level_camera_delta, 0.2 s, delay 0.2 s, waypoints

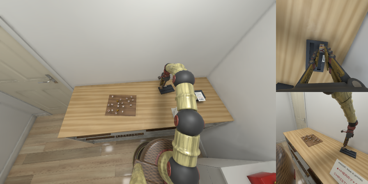R 293 903 685, -1 100 0, -41 0 91, 19. Base. Camera 1833, 0 84 55, 100 0 0

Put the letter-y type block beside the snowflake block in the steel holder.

R536518508500521499494 B500501500
